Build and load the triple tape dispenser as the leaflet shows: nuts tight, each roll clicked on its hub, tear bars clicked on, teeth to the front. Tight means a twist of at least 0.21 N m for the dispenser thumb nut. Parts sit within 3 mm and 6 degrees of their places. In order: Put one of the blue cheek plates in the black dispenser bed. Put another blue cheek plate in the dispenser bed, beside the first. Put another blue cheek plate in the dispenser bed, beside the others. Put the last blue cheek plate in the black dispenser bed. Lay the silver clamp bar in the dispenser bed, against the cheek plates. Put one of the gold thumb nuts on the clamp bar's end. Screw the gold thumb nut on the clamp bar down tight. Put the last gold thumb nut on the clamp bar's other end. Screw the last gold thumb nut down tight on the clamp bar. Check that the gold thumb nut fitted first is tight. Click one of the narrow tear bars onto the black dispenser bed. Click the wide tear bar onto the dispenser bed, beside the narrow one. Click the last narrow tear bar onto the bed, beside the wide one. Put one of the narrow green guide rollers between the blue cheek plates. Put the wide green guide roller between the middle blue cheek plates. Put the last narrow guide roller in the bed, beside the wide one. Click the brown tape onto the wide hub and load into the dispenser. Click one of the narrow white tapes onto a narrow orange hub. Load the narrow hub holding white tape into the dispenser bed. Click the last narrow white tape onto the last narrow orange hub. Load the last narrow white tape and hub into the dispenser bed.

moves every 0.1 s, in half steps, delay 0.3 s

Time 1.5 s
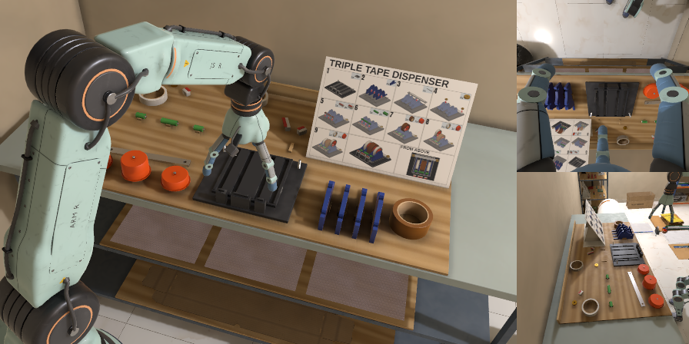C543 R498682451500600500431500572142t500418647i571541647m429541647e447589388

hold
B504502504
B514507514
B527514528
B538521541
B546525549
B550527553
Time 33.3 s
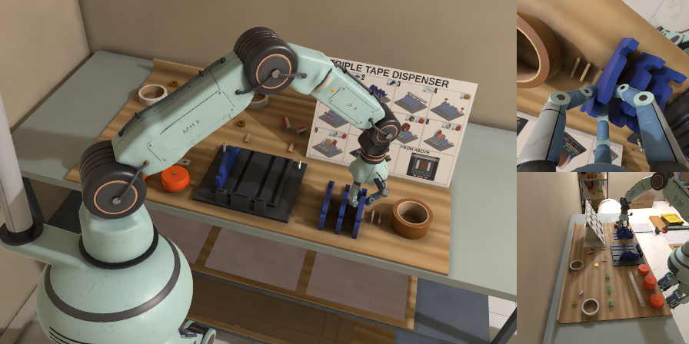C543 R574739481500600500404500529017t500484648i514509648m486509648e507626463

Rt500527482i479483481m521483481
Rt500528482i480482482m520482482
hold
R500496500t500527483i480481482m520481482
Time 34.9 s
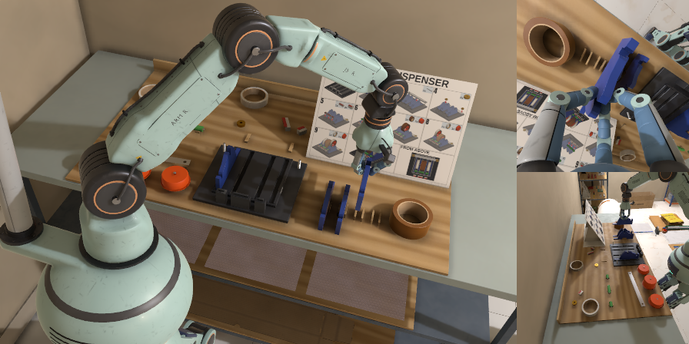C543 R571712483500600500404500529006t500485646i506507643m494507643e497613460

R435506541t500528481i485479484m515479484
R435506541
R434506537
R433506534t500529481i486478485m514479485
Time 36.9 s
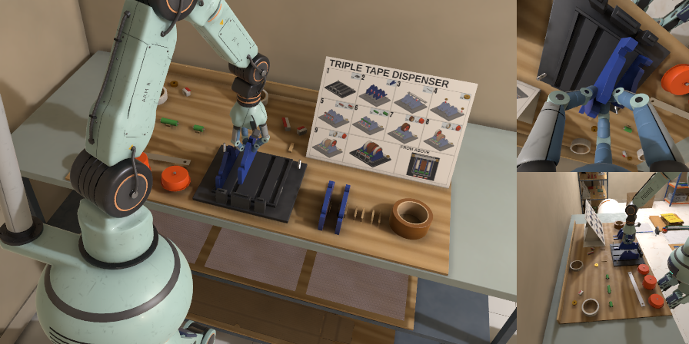C543 R498723512501600500404501529006t500484646i506505643m494505643e460594470

R497516501
hold
hold
R500498500
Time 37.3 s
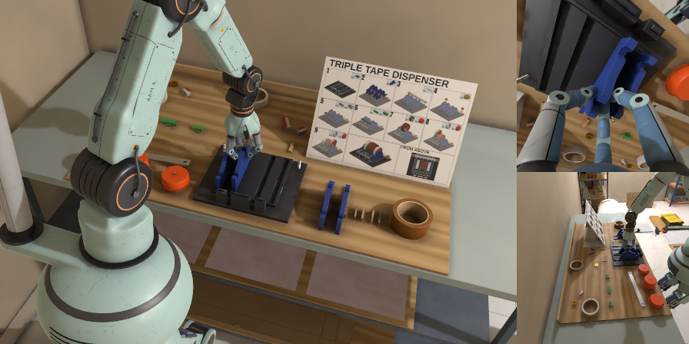C543 R495732513500600500404500529006t500484646i506505643m494505643e463598475

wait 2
R498502499
R496508501
R496514501t500531478i491478487m509478488
R498516499
R500514500
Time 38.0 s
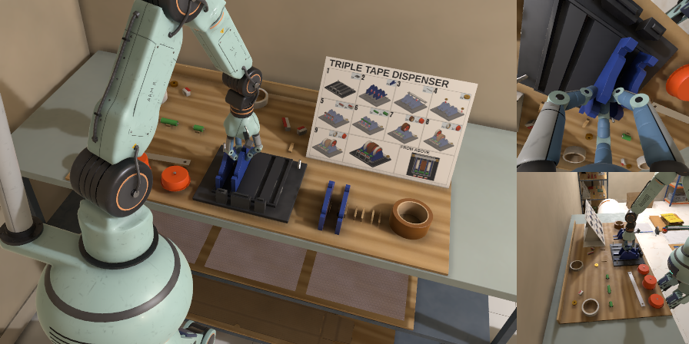C543 R495732513500600500404500529006t500484646i506505643m494505643e463598475

R500512500
R500510500
R499508497
hold
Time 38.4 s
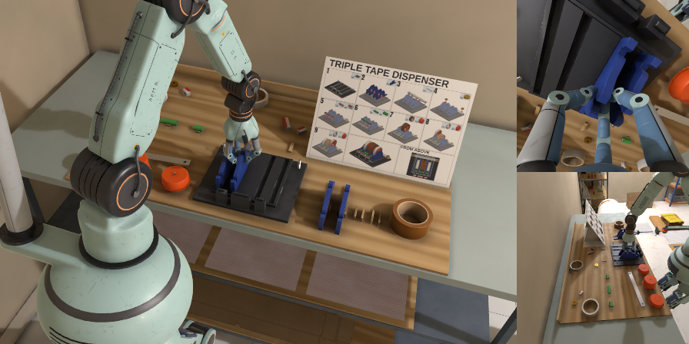C543 R494735514500600500404500529006t500484646i506505643m494505643e464600477

R499508497
hold
hold
hold
Rt500532477i492478488
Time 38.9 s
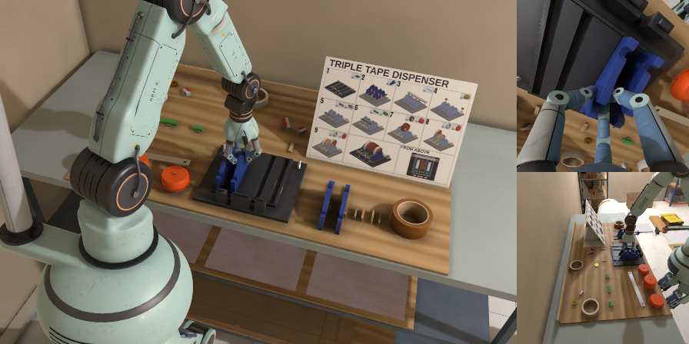C543 R494736514500600501404500529006t500484645i506506643m494506643e464600478

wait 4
R501510498
hold
hold
R500502500t500525484i491485491m509485491
R499506497t500509496i497495498m503495498
Rt500499500i501500500m499500500
Rt500497500i503501500m497501500
Rt500495500i505502500m496502500
Rt500488500i516507501m485507501
Rt500487500i518508502m482508502
Rt500494501i513506503m487506503
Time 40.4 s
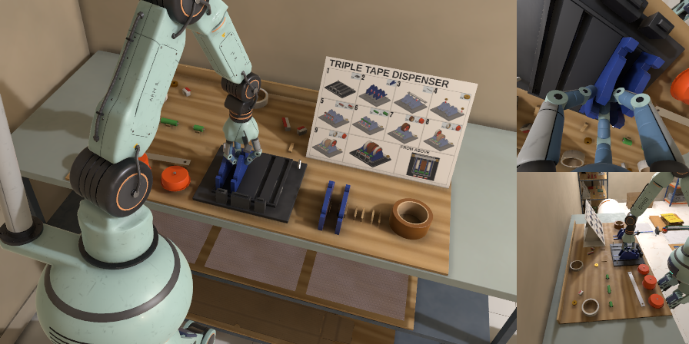C543 R494736514500600500404500529010t500482646i507507644m493507644e464600478

Rt500501501i506502502m494502502
R500490500
R501472498500498500500t500502500
R503452499
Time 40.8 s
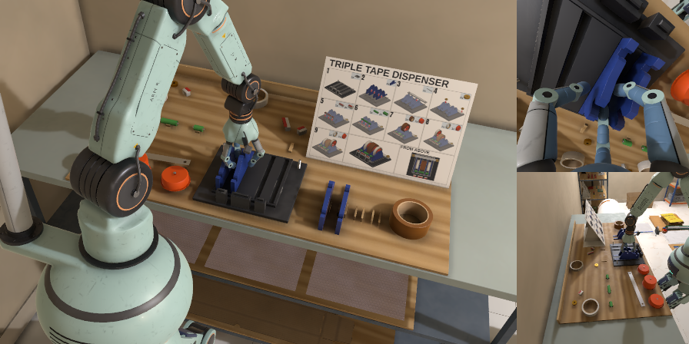C543 R494737513500600500404500529040t500469646i522514645m478514645e465601478

R504436501
R518440496
R539462486
R558484478
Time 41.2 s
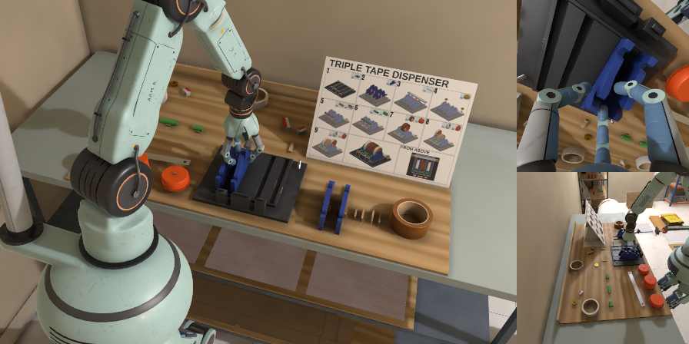C543 R495731513500600500404500528039t500473647i524514646m476514647e462597475

R569496473
R574500470t500499500
R574502469
R574502469
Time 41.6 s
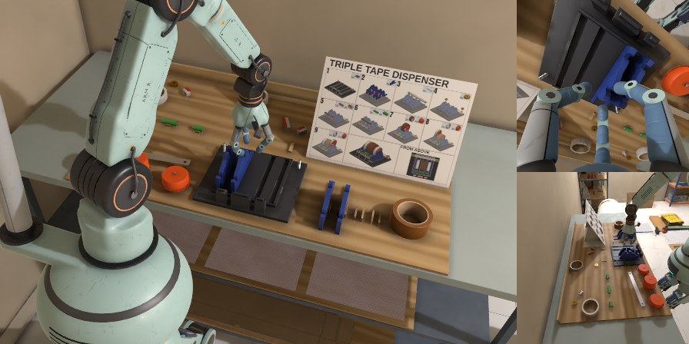C543 R502722511500600501404500528039t500473646i524514646m476514647e462594469

R576502471
R576502471i501501500m499501500
R574502470
R574502469
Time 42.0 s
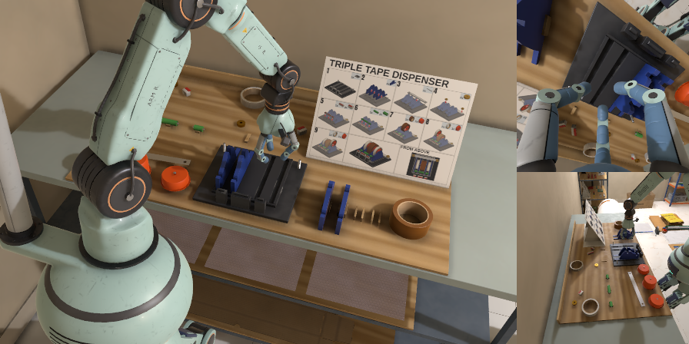C543 R518722504500600500404499528040t500472646i524514646m476514647e470597468

R575502467
R578502465
R572504468
R572504470
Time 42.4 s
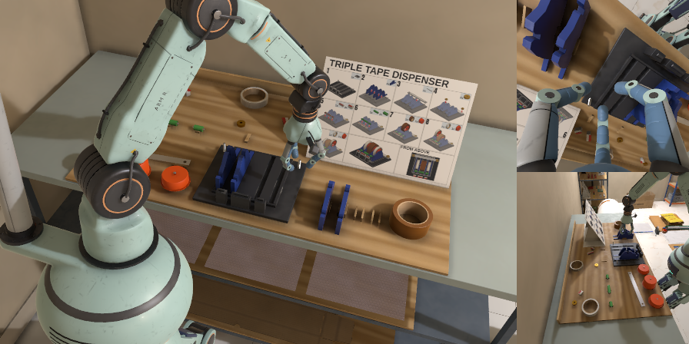C543 R535722497499600500404499528041t500472646i525514646m476514647e479601467

R574504470
R569510473
R557520475
R538538481
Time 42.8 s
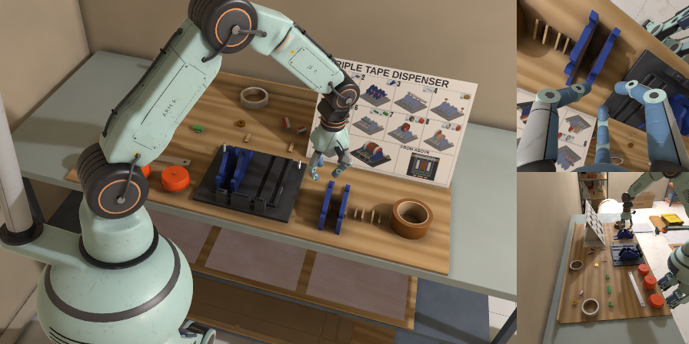C543 R551723490500600500404499528041t500472646i525514646m475514647e488607465

R518558491
R507562498
R501548503
R499528502
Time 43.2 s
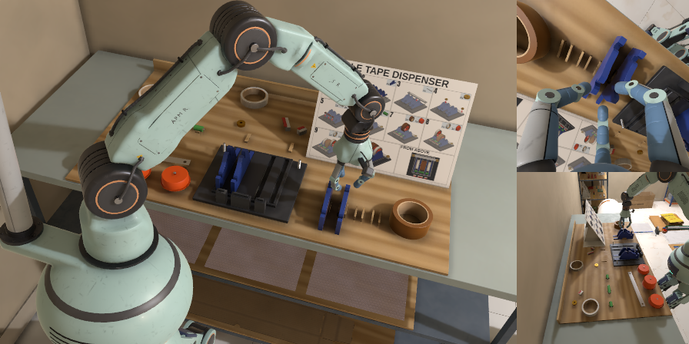C543 R563728485499600500404499528041t500472646i525514646m475514647e497614463

R497510501
hold
hold
hold
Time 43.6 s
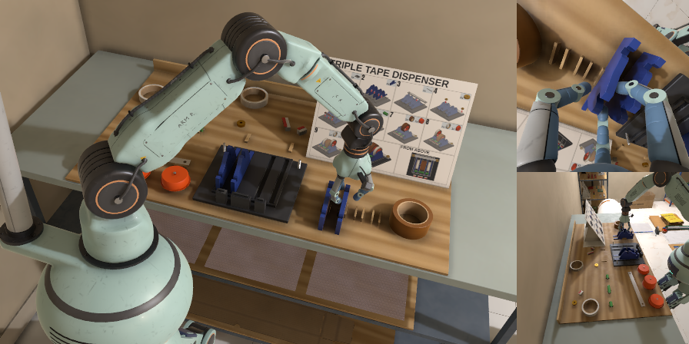C543 R564738484500600500404500528041t500472646i525514646m475514647e501620465

Rt500512500i490494500m510494500
hold
Rt500512500i490494500m511494500
Rt500503500m505497500
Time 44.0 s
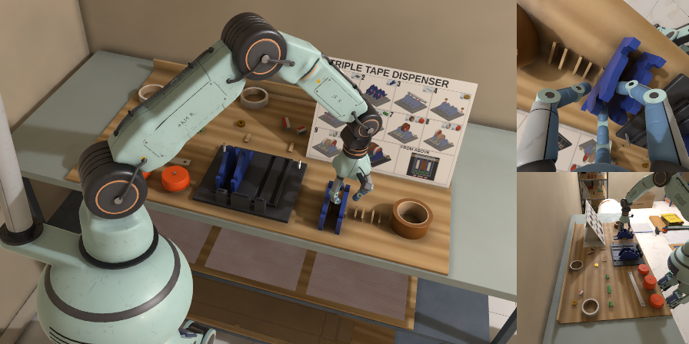C543 R564738485500600500404500528041t500472646i525514646m475514647e501620465

Rt500508496i490494494m511494494
Rt500518490i478487485m522487485
Rt500527482i470482475m530481474
R500500500i476483480m524482479
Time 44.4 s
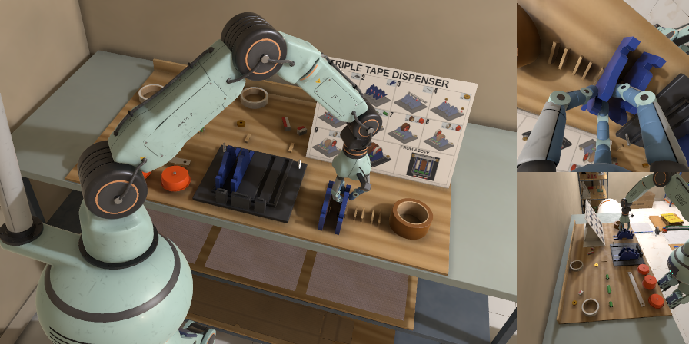C543 R564738485500600500404500528019t500483647i515509647m485509647e501620465

Rt500528482i481483484m519482483
Ri478483481
Rt500527483m518481484
hold
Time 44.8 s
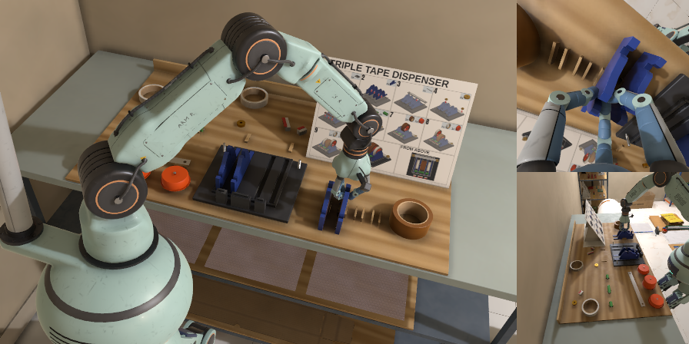C543 R564738485500600500404500528006t500485645i506507642m495507642e501620465

hold
R500482500i479482480m517480483
R500462500
R500444500
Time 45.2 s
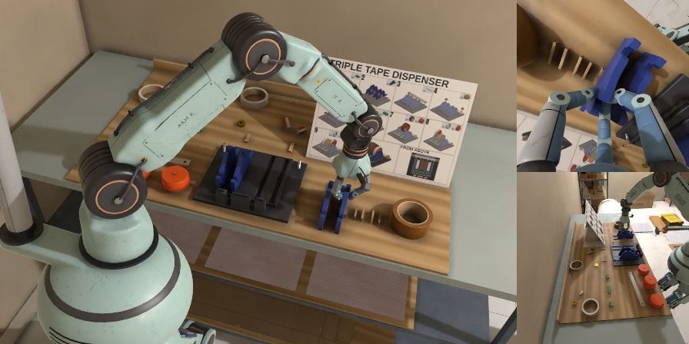C543 R564738485500600500404500528006t500486645i505508642m494507643e501620465

R501430498t500526484i479481479m516479484
R501424498
R500426500
R494434504
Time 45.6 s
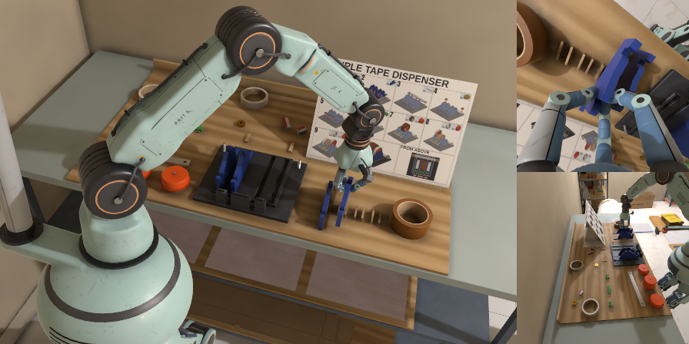C543 R564729485500600500404500528006t500485645i505507642m494507643e498616464

R486446510500502500500i480481479m524484478
R469470521
R453490532
R445504538i479483480m523483479
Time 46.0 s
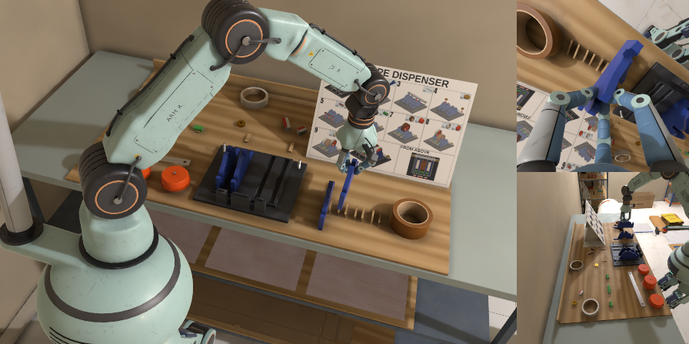C543 R563714485501600500404500529006t500485646i504507642m493506643e493609461

R439510540
R438512540
R436512539
R436512533
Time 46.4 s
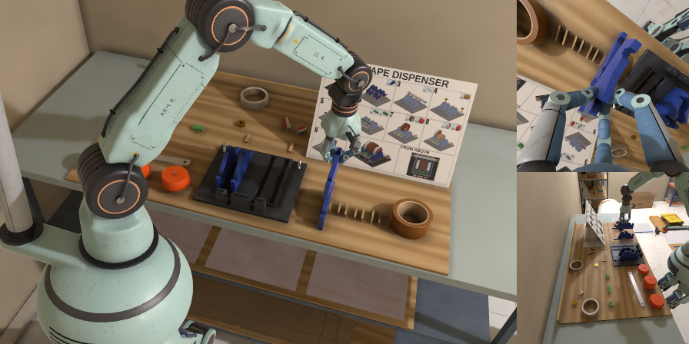C543 R553712492501600500404501529006t500485645i504507642m494507643e486604463

R435512530
R433514523
R430514518
R430516518
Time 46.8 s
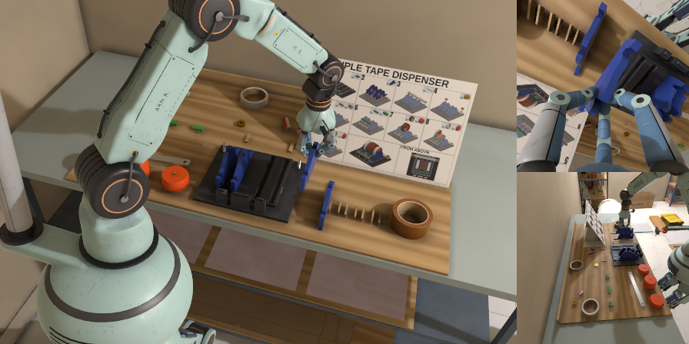C543 R539715500501600500404501529006t500485645i504507642m494507643e479601466

R431518521
R434520520
R439524517
R452538515
